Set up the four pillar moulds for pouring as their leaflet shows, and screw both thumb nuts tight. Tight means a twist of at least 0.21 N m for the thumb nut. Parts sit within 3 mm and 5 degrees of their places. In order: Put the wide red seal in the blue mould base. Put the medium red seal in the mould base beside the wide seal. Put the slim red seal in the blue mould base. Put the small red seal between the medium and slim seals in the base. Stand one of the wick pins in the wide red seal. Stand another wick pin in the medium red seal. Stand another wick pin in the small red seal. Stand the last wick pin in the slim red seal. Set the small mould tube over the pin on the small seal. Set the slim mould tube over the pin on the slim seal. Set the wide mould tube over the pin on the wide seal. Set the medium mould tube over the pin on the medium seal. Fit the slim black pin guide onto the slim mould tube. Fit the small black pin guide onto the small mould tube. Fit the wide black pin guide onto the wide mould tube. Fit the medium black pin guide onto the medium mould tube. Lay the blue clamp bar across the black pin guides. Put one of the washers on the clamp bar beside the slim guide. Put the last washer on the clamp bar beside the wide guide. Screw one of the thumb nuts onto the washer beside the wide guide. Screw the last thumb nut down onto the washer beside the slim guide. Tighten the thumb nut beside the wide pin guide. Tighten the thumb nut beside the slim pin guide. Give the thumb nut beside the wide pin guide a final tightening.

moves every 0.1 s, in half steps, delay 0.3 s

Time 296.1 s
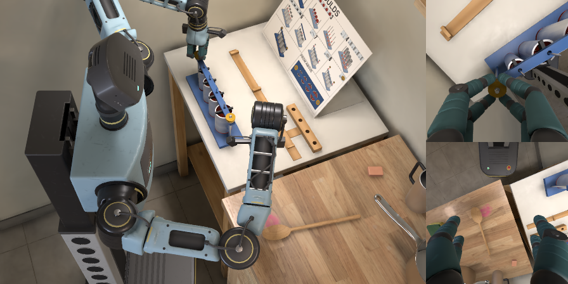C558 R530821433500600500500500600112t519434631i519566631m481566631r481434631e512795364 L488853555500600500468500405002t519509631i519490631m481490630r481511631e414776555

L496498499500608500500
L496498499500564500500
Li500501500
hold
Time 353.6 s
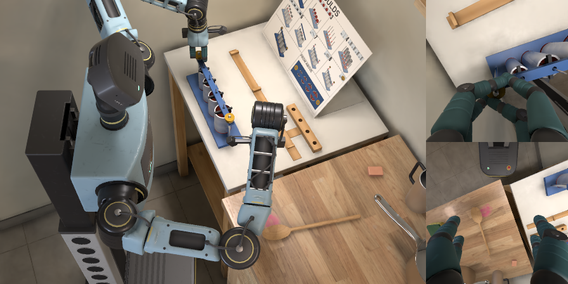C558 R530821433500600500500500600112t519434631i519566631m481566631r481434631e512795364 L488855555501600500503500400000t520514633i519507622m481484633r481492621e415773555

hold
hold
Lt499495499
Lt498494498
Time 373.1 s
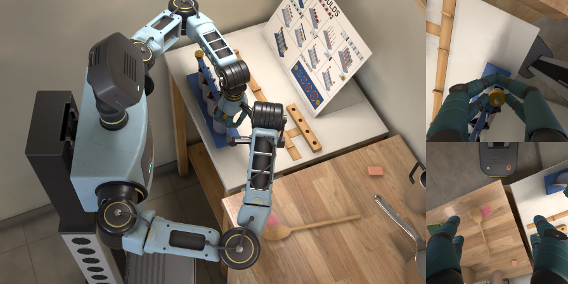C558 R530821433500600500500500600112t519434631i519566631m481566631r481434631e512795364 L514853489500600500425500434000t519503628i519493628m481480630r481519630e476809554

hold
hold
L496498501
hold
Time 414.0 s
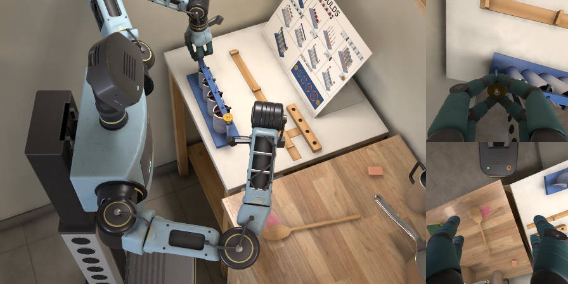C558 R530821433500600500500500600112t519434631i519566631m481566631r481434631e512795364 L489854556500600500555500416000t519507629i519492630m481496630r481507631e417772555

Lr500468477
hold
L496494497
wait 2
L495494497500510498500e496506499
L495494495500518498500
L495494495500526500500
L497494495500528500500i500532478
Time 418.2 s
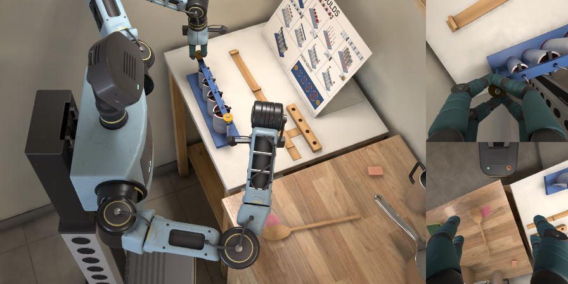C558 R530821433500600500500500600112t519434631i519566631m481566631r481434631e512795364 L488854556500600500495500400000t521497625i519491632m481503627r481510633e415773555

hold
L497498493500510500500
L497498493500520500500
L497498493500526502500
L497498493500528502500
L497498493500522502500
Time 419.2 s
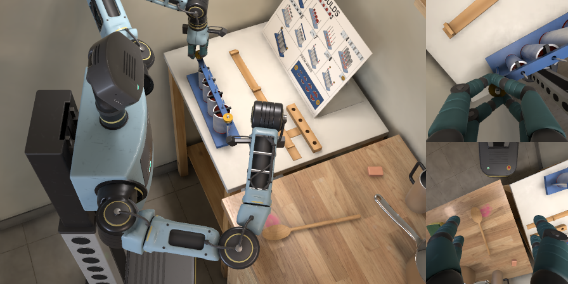C558 R530821433500600500500500600112t519434631i519566631m481566631r481434631e512795364 L488854557500600500482500402000t521496625i519490632m481505626r481512633e415773555

hold
Lt499494496i500535477m500519485r500463475
Lt499504502i500520489m500504496r500478488
Lt499517505i500501497m500485503r500498496
Lt499520507i500494499m500478505r500506498
Lt498525507m500477505
L499500496t498528508i500496499m500475506
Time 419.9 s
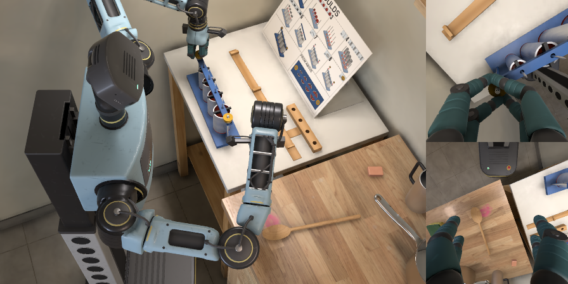C558 R530821433500600500500500600112t519434631i519566631m481566631r481434631e512795364 L488854556501600500479501402000t521496625i519489632m481504626r481512633e415773555

Lt498531508m500472507
Lt497512503m500473507
Lt499497500
Lt499491499m500501500
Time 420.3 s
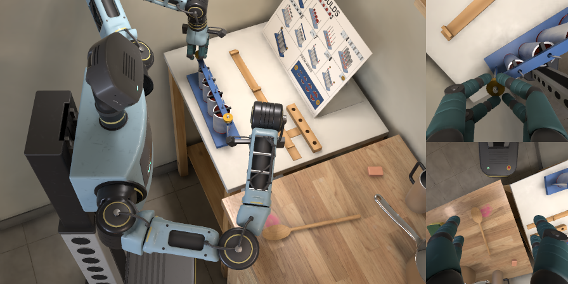C558 R530821432500600500500500600112t519434631i519566631m481566631r481434631e512795364 L488853555500600500479500402015t520514630i519483632m481497626r481517631e415773555

L496484497m500508499
L495460495t500496499m500510499
L502434482500496500500
L511416457500486500500
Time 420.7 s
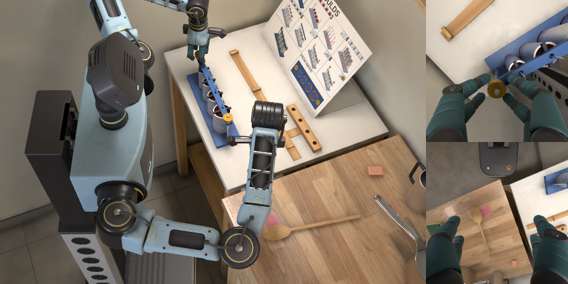C558 R530821433500600500500500600112t519434631i519566631m481566631r481434631e512795364 L489854556500600500478500402023t518522632i519482631m481472632r481518631e416773555

L525426419500474500500e520508510
L540458380500460500500e551520529
L550490347500450500500
L558510330498444500500
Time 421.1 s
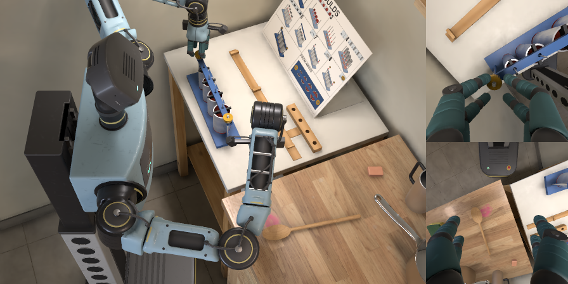C558 R530821433500600500500500600112t519434631i519566631m481566631r481434631e512795364 L489846554501600500480500402019t518518631i519482631m481482631r481518631e414772554

L560518321498442500500
L559522316498440500500
L556524322498442500500
L552522331496446497500
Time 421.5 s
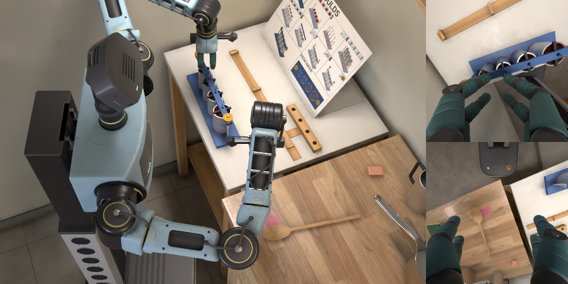C558 R530821432500600500500500600112t519434631i519566631m481566631r481434631e512795364 L496842534500600501503501400019t518518631i519482631m481482631r481518631e425776560

L545518356498454498500
L534514387498464498500e631588450
L522510423498476498500
L511504455498486498500
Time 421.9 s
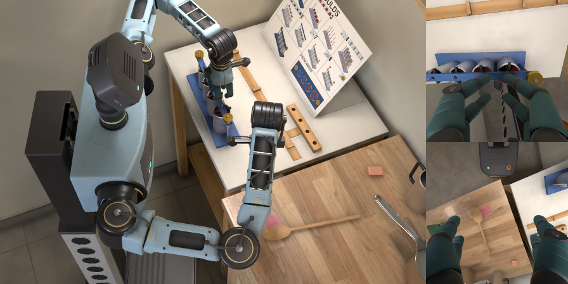C558 R530821433500600500500500600112t519434631i519566631m481566631r481434631e512795364 L506846507499600501533501406019t518518631i519482631m481482631r481518631e455795564

hold
L500500492
hold
hold
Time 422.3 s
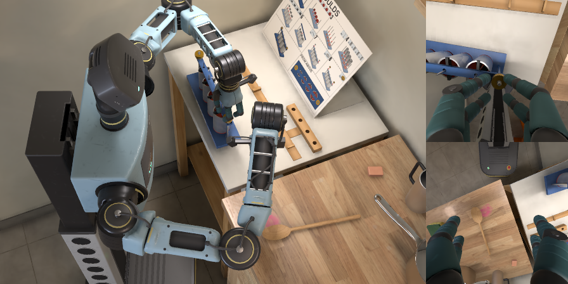C558 R530821432500600500500500600112t519434631i519566631m481566631r481434631e512795364 L511848493500600500548500412019t518518631i519482631m481482631r481518631e472806557

hold
hold
L498500500
L500502500
hold
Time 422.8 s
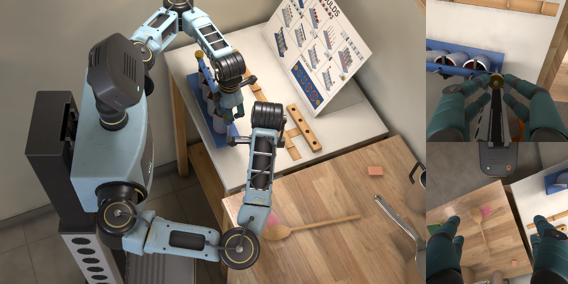C558 R530821433500600500500500600112t519434631i519566631m481566631r481434631e512795364 L511848492500600500549500413019t518518631i519482631m481482631r481518631e473807557

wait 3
L496506499
L494514501
L496520501
L496522501
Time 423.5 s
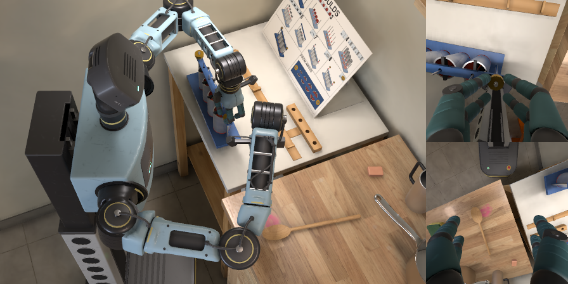C558 R530821433500600500500500600112t519434631i519566631m481566631r481434631e512795364 L511848492500600500549500413019t518518631i519482631m481482631r481518631e473807557

L498522500
L496522499
hold
hold
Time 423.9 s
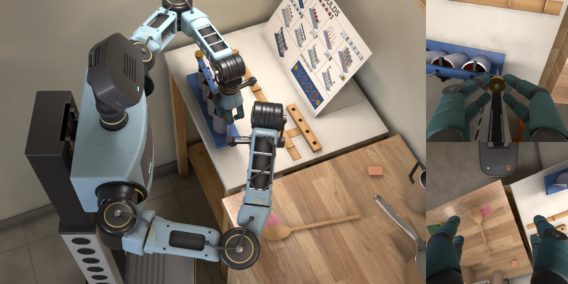C558 R530821433500600500500500600112t519434631i519566631m481566631r481434631e512795364 L511851493500600500549500413019t518518631i519482631m481482631r481518631e472807557

L498502498
hold
hold
hold
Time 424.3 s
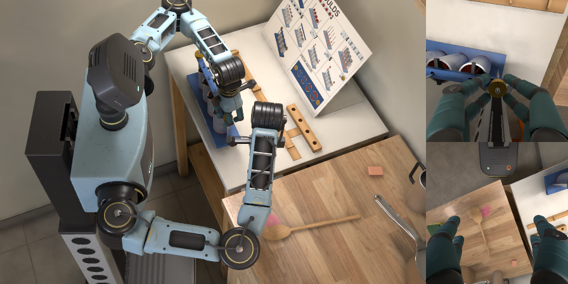C558 R530821433500600500500500600112t519434631i519566631m481566631r481434631e512795364 L511854493500600500549500413019t518518631i519482631m481482631r481518631e471808557

L498500498t500495500i500504500m500506500r500495500
L498500498500502500500
Lt500495500i500504500m500506500r500495500
L498500498500504500500t500495500i500504500m500506500r500495500
L498500498500506500500t500499500i500504500m500506500r500495500
L496500497500514500500t500501500i500504500m500506499r500495500
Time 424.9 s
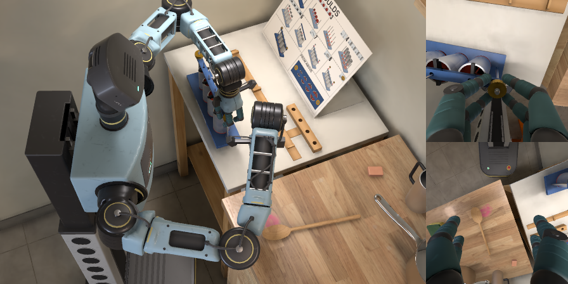C558 R530821433500600500500500600112t519434631i519566631m481566631r481434631e512795364 L511854493500600500549500413014t518514631i519485631m481485632r481515631e471808557

L496500497500534500500i500499500m500507499r500499500
L498500498500556500500t500490496i500512495m500514493r500487494
L499500496500572500500t500481491i500525486m500525485r500475485
L499498496500582500500t500475486i500534478m500531477r500467477
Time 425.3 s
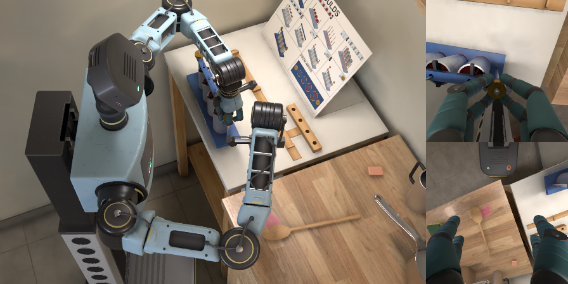C558 R530821433500600500500500600112t519434631i519566631m481566631r481434631e512795364 L511854493500600500546500411008t518512631i519488631m481490632r481511632e471808557

L498498498500586498500t500479488i500531479m500530477
L498496498500582498500m500527480r500474482
L498496498500560498500t498489494i500529481r500472481
L499496496500536500500i500530480m500525482r500470479
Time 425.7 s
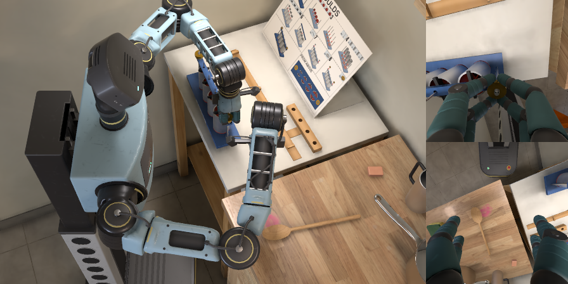C558 R530821433500600500500500600112t519434631i519566631m481566631r481434631e512795364 L511855492500600500515500401000t520506629i519491630m481498629r481503628e471808557

Lr500468478
Li500532479r500466477
hold
Lt498491495i500533478
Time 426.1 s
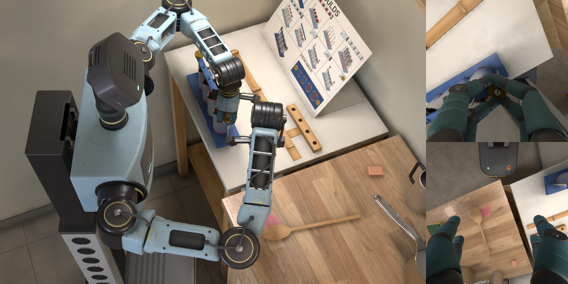C558 R530821433500600500500500600112t519434631i519566631m481566631r481434631e512795364 L511854493500600500479500402000t520497624i519491630m481502627r481509631e471808557

L497498495500504500500t498507507i500499501m500494505r500494500
L497498495500512500500t498505504i500512495m500503499r500487494
L499498496502522500500t498497499i500525486m500515491r500473485
L499500496502530500500t498489492i500539474m500526480r500462473
L499500496502532500500
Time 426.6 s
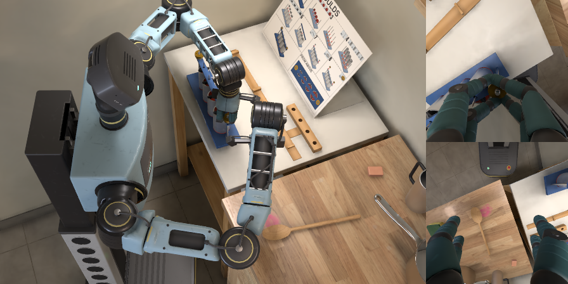C558 R530821433500600500500500600112t519434631i519566631m481566631r481434631e512795364 L511854493500600500477500403000t520497625i519489631m481502627r481511632e471808557

L499498496500526500500
Lt497490494m500524482
hold
hold
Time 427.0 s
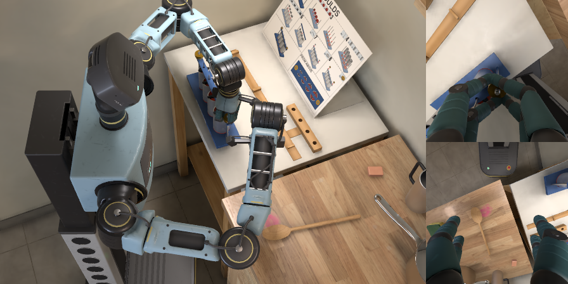C558 R530821433500600500500500600112t519434631i519566631m481566631r481434631e512795364 L511854493500600500465500406000t521495625i519488632m481504627r481510632e471808557

hold
hold
L499498494500512500500
L499498494500522500500
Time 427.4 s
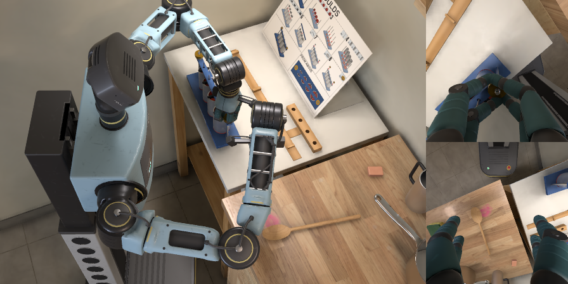C558 R530821433500600500500500600112t519434631i519566631m481566631r481434631e512795364 L511854493500600500459500409000t521495625i519488632m481504627r481511633e471807557

L499498494500532500500
L499498494500534500500
L499498494500526500500
hold
L499498494502510500500
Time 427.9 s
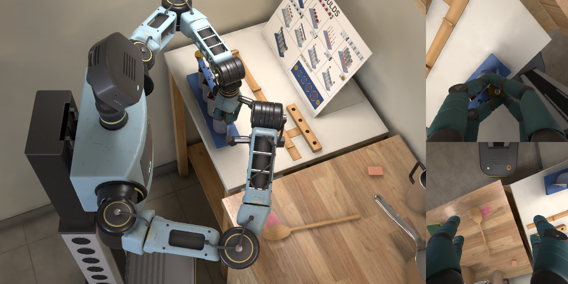C558 R530821433500600500500500600112t519434631i519566631m481566631r481434631e512795364 L511854493500600500452500412000t521495625i519488632m481504627r481511633e471807557

hold
hold
hold
L497500493500502500500t498491494i500538475m500522483r500461473
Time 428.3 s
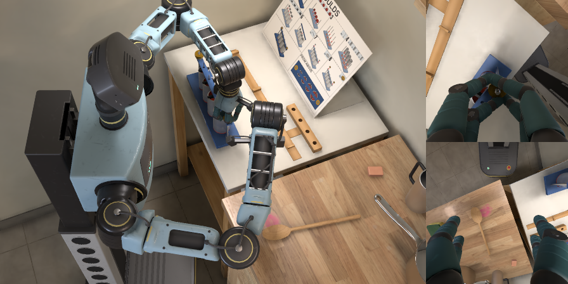C558 R530821433500600500500500600112t519434631i519566631m481566631r481434631e512795364 L511854493500600500443500418000t521494625i519488632m481505626r481512633e471807557

Lt498499499i500528484m500512491r500470482
Lt498515504i500508494m500490501r500491493
Lt498521506i500492499m500475505r500508498
Lt499528507i500491499m500472505r500509498
L497498493t499533509m500467507
Lt498537509m500463508
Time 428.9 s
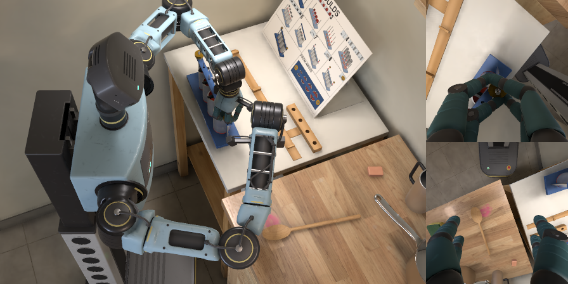C558 R530821433500600500500500600112t519434631i519566631m481566631r481434631e512795364 L511854493500600500443500418000t521495623i519487631m481505625r481514632e471807557

Lt498540508m500460508
Lt497525503m500463506
Lt499498500m500493501
Lt500488500m500508500
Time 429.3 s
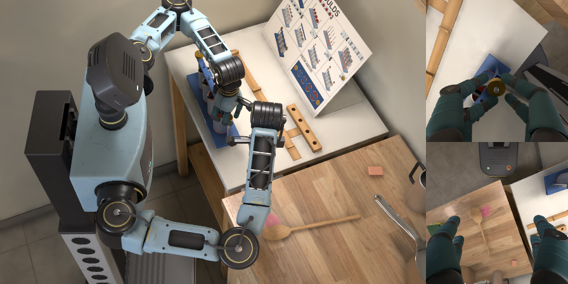C558 R530821433500600500500500600112t519434631i519566631m481566631r481434631e512795364 L511854492500600500442500418027t520522631i519479631m481485629r481522631e472807557

Lt500487499m500514500
hold
hold
Lt500498500
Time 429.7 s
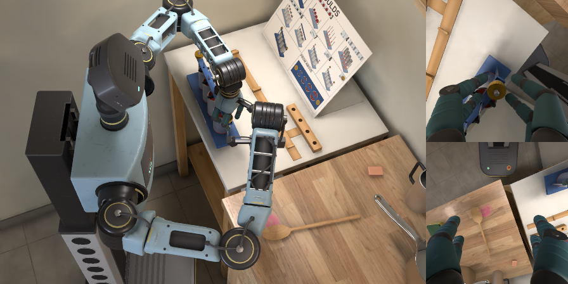C558 R530821433500600500500500600112t519434631i519566631m481566631r481434631e512795364 L511854492500600500442500419033t518527632i519478631m481470632r481522631e472807557

hold
L498496498
L498478498m500501500
L498456498
